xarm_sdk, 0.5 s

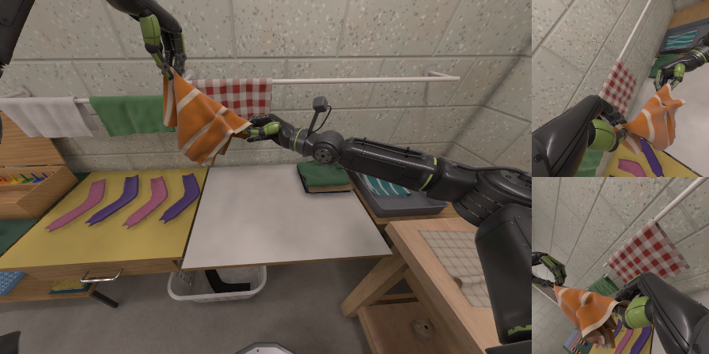R 559 61 386, -11 99 -9, 99 12 11, 0, tips 15 44 122, 22 56 125, 4 55 124, -12 52 122, -27 54 109. L 549 207 519, 0 9 -100, -87 49 5, 0, tips 16 -43 122, 22 -58 126, 5 -59 124, -13 -53 121, -28 -54 110. Base. Head 0 40. Camera 109 1 598, 76 0 -65, 0 -100 0
right.set_servo_cartesian([559.1, 60.9, 385.8, 129.1, -82.1, 147.4])
right.set_gripper_position(0)
right.move_thumb(15.3, 44.3, 121.6)
right.move_index(21.7, 55.8, 124.8)
right.move_middle(3.9, 55.0, 123.8)
right.move_ring(-12.5, 51.8, 121.7)
right.move_little(-27.4, 53.7, 109.1)
left.set_servo_cartesian([548.6, 207.0, 519.1, 177.3, 4.7, -119.8])
left.set_gripper_position(3)
left.move_thumb(16.1, -43.0, 122.5)
left.move_index(22.1, -57.8, 125.6)
left.move_middle(4.6, -58.9, 124.4)
left.move_ring(-12.6, -52.7, 121.4)
left.move_little(-27.9, -54.5, 109.5)
base.move(0.0, 0.0, 0.0)
head.move(0.1, 40.1)

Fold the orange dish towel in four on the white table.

right.set_servo_cartesian([561.1, 40.0, 417.2, 158.8, -67.6, 116.6])
right.move_thumb(16.9, 55.4, 116.9)
right.move_index(20.6, 45.8, 120.8)
right.move_middle(4.1, 53.6, 123.5)
right.move_ring(-12.5, 52.6, 121.7)
left.set_servo_cartesian([553.4, 214.6, 508.0, 179.5, -3.3, -116.8])
left.set_gripper_position(0)
left.move_thumb(17.4, -58.9, 115.1)
left.move_index(20.6, -44.6, 120.6)
left.move_middle(4.7, -54.3, 122.4)
left.move_little(-27.8, -54.9, 109.5)
base.move(0.0, 0.1, 0.0)
